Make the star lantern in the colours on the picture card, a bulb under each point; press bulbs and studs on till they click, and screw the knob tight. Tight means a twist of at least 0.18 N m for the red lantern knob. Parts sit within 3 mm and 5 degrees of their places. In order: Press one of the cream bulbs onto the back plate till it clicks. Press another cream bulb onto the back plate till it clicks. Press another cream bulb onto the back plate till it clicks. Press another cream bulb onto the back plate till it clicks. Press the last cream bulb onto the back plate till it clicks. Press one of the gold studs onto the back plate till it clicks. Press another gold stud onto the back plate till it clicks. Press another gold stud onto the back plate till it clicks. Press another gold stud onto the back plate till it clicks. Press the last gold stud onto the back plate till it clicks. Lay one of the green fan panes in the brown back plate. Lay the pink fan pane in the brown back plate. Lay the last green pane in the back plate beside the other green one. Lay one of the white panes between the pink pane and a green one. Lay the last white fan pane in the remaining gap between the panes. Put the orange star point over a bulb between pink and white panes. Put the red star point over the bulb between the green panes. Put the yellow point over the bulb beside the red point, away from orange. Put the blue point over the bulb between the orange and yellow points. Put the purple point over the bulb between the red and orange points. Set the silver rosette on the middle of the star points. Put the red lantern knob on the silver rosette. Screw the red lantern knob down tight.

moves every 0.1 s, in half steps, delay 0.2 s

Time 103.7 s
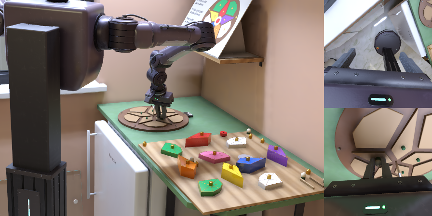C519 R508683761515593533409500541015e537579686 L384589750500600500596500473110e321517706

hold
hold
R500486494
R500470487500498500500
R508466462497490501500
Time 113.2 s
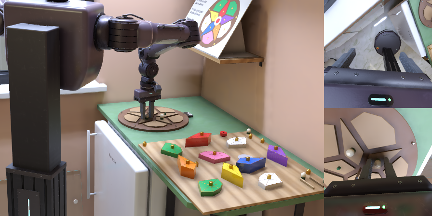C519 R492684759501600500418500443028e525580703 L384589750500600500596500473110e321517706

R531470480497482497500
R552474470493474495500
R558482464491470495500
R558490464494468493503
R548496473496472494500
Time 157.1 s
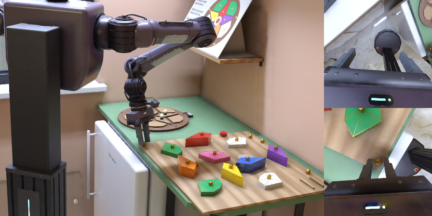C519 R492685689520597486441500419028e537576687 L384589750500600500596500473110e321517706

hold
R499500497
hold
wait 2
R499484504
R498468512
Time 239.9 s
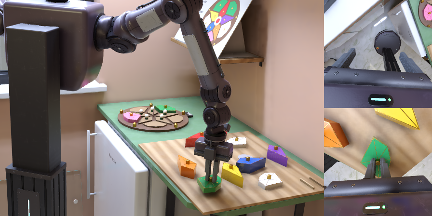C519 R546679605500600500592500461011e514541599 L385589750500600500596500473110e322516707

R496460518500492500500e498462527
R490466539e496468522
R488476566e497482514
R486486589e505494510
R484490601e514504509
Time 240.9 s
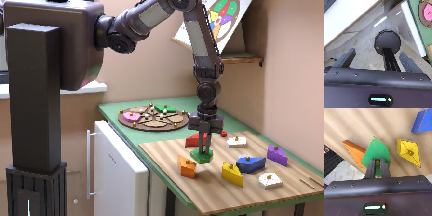C519 R542668638500600500597500475011e518534607 L385589750500600500596500473110e322516707

R483496598e546550519
R482496600
R484500601
R487504600
R486504601
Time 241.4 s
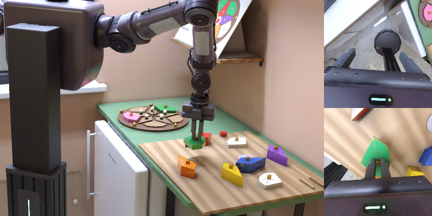C519 R538668666500600500597500475011e530546614 L385589750500600500596500473110e321516707

R483500603
R484500601
R485500597501500498500
R487500598
R488500600
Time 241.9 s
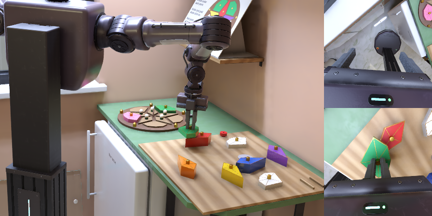C519 R534669695499600500597501475011e543568629 L385589750500600500596500473110e321516707

R485500597e502564597
R483500592e499528594
R484494596e495506599
R482492600e488496607
R485492603e481488610
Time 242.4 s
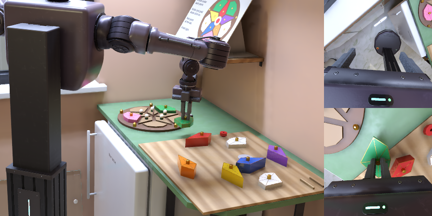C519 R531669723500600500597500475011e545587653 L385589750500600500596500473110e321516706

R486498601e473482607
R485504599e465482600
R483508598e455476605
R483518579e454480590
R487526557e459488566
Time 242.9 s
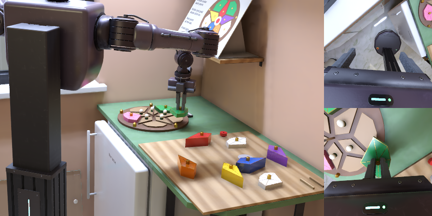C519 R527669752500600499597500475011e539583682 L384589750500600500596500473110e321516706

R492532527e472496541
R499532504e486502516
R502520494e494506504
Re496506505
hold
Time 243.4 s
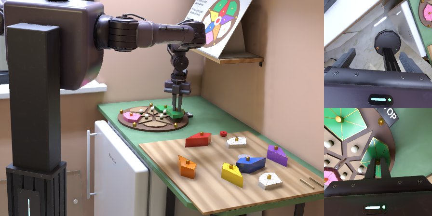C519 R524677765500600500597500475011e530580697 L384589750500600500596500473110e321516706

R497498497
hold
hold
hold
hold
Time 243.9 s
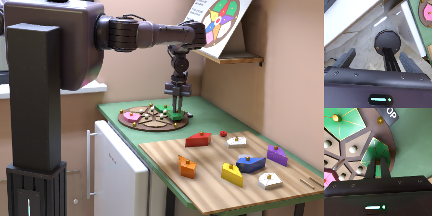C519 R524678765500600500597500475011e531580697 L384589750500600500596500473110e321517706

R500498496
hold
hold
R499504497
R497510497
R497508497
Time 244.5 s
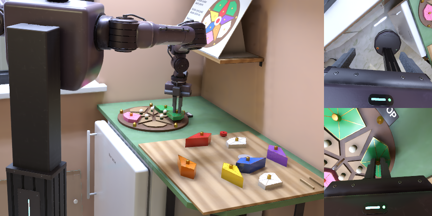C519 R524678765500600500597500475011e531580696 L384589750500600500596500473110e321517706

R498502499500498500500
R499504497
R499506497
R499506497
R498506499
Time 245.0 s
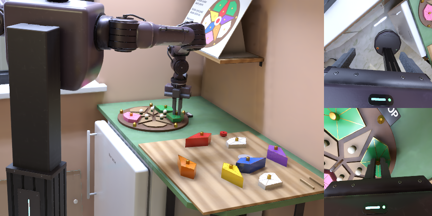C519 R524680764500600500597500476011e530581697 L384589750500600500596500473110e321517706

R498504499
R499502497
R499502497
hold
hold
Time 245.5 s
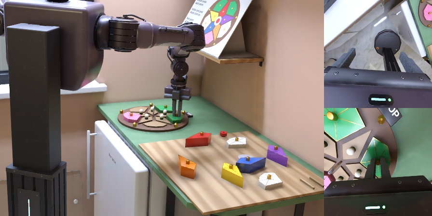C519 R524682765500600500597500476011e530582697 L384589750500600500596500473110e321517706

R499498497500500500514
hold
hold
hold
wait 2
R499496497
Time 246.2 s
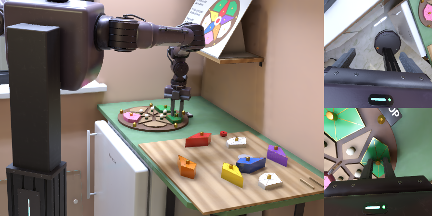C519 R524682765500600500597500476025e530582697 L384589750500600500596500473110e321517706

R501484492500502500500
R503470480
R513466454500504500500
R521472427500508500500
R524482419500510500500
R521490427500508500503
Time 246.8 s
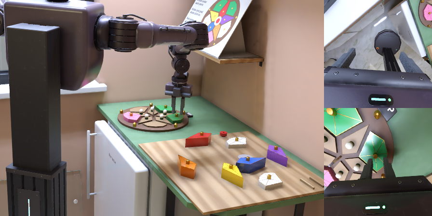C519 R526677760500600499597500474025e534580692 L384589750500600500596500473110e321517706

R517496436500506500500
R514498439500506500500
R519500426499508502500
R526502412499510502500
R534502402500510500500
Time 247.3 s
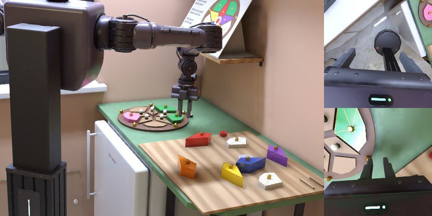C519 R532675740500600500594500467025e543578673 L385589750500600500596500473110e321517706

R539500399500510500500
R549500403498510499500
R557500410498512499500
R566498424500512500500
R573498442500510500500
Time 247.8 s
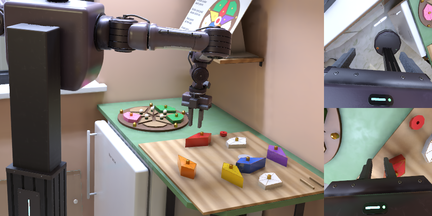C519 R542675714500600500591500458028e546577647 L385589750500600500596500473110e321517706

R568500467500508500500
R562500489500506500500
R560498499500506500500
R563498502498508499500
R571498503499508497500
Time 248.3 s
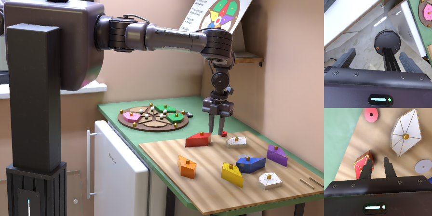C519 R562676701499600500586501450028e545576636 L385589750500600500596500473110e321517706

R575500504501508498500
R551506502
R522510499501502498500e505498521
R505506498501502498500
hold
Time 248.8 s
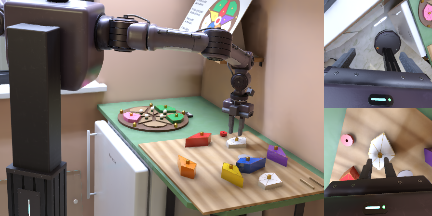C519 R580677703499600500583500444028e546577644 L385589750500600500596500473110e321517706

hold
hold
hold
hold
R497498501
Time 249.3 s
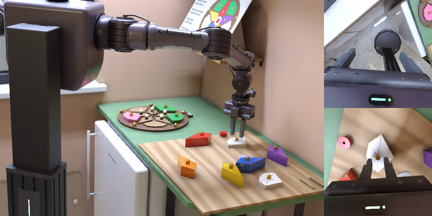C519 R581678702500600500582500443028e546577645 L384589750500600500596500473110e321517706

R496498500
hold
hold
hold
R500504500
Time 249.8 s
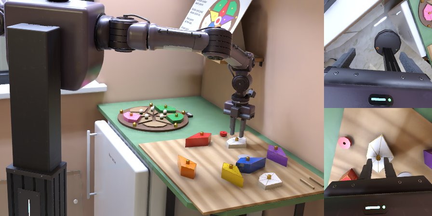C519 R581678703500600500582500443028e546577645 L385589750500600500596500473110e321517706

R504510501
R503510503
R499510502
R498508499
R499506497500500500472
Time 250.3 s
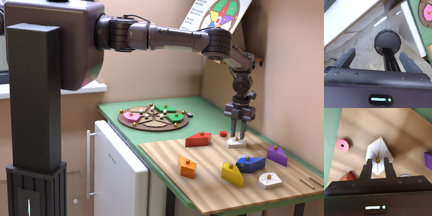C519 R582680703500600500582500443028e546577647 L385589750500600500596500473110e321517706

R498504499
R498502499
R498500499
hold
hold
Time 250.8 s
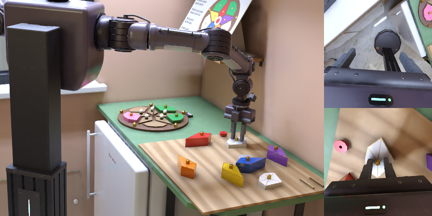C519 R582682703500600500582500443020e546578648 L385589750500600500596500473110e321517706

hold
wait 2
R498486499500502500500
R497474501500504500500
R496476499500510500500
R498482495500514500500
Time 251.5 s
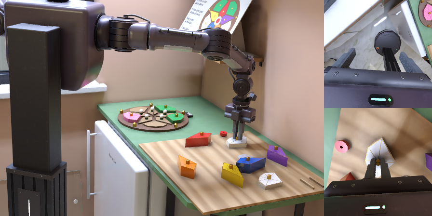C519 R582681704500600500582500443011e546578648 L385589750500600500596500473110e321517706

R497472497500510500500
R492458499500506500500
R475454499
R452460497
R428472499
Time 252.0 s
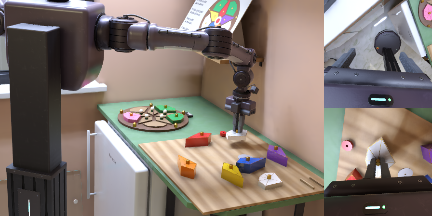C519 R581672703500600500576500436011e546576645 L385589750500600500596500473110e321517706

R416484501
R427492501
R441494499
R433494507
R419494517
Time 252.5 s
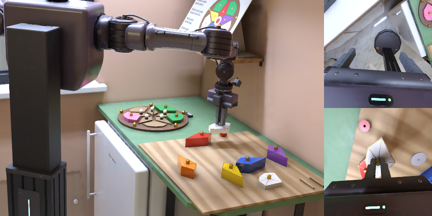C519 R562667704500600500577500436011e545575636 L384589750500600500596500473110e321517706

R407496532
R404498546
R406500559
R411500567e507500586
R418500572500500500500e501496594
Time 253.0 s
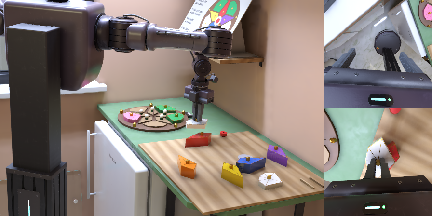C519 R539667712500600500577500436011e546576641 L384589750500600500596500473110e321517706

R423496576e494496598
R428494580
R432492586e477494609
R438494588e467488605
R443496590e457476606 Le504498501
